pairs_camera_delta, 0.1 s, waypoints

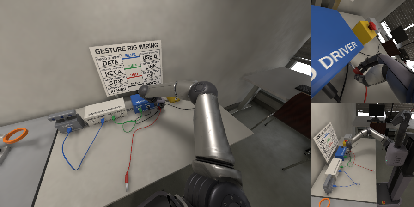R 27 29 712, 0 73 69, 90 -29 31, 9, tips 12 30 104, 19 52 105, 5 50 104, -8 36 47. Base. Camera 558, 0 -73 -69

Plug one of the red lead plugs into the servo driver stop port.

position x=+11 y=+19 z=-22 grip=-8 thumb thumb_x=+2 thumb_y=+17 thumb_z=-6 index index_x=-1 index_y=-7 index_z=-2 middle middle_x=+0 middle_y=-9 middle_z=-4 ring ring_x=+0 ring_y=-1 ring_z=+0 | base forward=+0 left=+1 turn_left=+0.0
